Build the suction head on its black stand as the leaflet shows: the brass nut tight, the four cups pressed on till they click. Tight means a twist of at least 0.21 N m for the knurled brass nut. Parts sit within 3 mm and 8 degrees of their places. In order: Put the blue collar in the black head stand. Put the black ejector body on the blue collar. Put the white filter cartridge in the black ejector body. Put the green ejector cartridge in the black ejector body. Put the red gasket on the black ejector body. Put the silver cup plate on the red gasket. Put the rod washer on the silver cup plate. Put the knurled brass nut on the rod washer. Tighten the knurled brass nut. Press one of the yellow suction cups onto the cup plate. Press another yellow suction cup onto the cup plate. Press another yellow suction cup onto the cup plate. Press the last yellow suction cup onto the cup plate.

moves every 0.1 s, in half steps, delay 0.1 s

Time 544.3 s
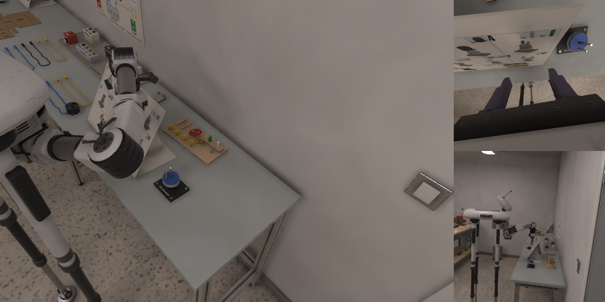C545 R435676462500600500577500436069e457625375

R414502570501490502500e539506616
R411504569500490500500e531502623
R412508571500490500500e525506628
R414514570500490500500e513508632
R414516570501490502500e501504629
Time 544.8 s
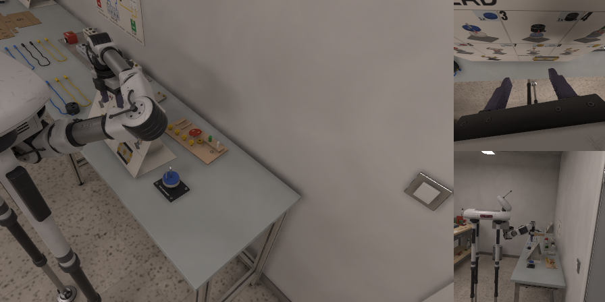C545 R415678478501600500582499442069e464625400

R414518570501490502500e493510630
R415520568502490499500e487522630
R415524568502490499500e474516626
R415526568502492499500e462502616
R416526570501492502500
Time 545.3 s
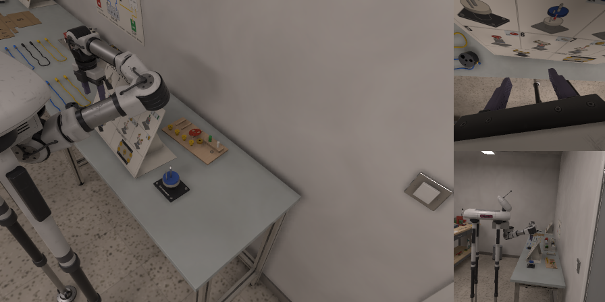C545 R393683497501600499586499450069e461628435

R415530568501492502500
R418532569503492501500
R417534567502494499500
R419536566502494499500
R419540566
